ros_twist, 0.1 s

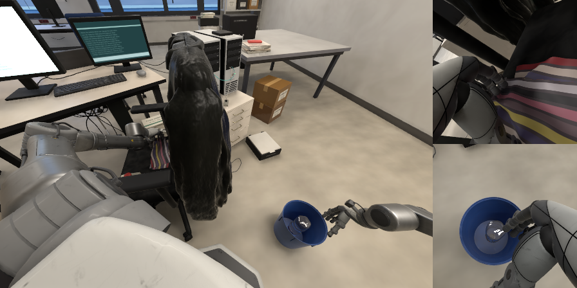R 540 -272 477, -44 27 -86, 88 -7 -47, 91, tips 10 -3 134, 25 105 136, 7 105 136, -11 105 132. L 491 747 484, 0 17 -98, -99 -15 -3, 83, tips 11 -2 134, 27 -104 135, 6 -100 135, -12 -100 132. Camera 122 43 1177, 59 37 -72, 53 -85 0

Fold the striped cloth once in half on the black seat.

right_twist: {linear: {x: 0.000, y: 0.000, z: 0.000}, angular: {x: 0.00, y: 0.00, z: 0.00}}
right_gripper: {position: 0.091}
right_thumb: {thumb_x: 0.000, thumb_y: 0.000, thumb_z: 0.000}
right_index: {index_x: 0.000, index_y: 0.000, index_z: 0.000}
right_middle: {middle_x: 0.000, middle_y: 0.000, middle_z: 0.000}
right_ring: {ring_x: 0.000, ring_y: 0.000, ring_z: 0.000}
left_twist: {linear: {x: -0.001, y: 0.000, z: 0.000}, angular: {x: 0.00, y: 0.00, z: 0.00}}
left_gripper: {position: 0.077}
left_thumb: {thumb_x: 0.002, thumb_y: -0.040, thumb_z: 0.005}
left_index: {index_x: -0.013, index_y: 0.036, index_z: 0.006}
left_middle: {middle_x: 0.000, middle_y: 0.021, middle_z: 0.000}
left_ring: {ring_x: 0.000, ring_y: 0.021, ring_z: 0.000}
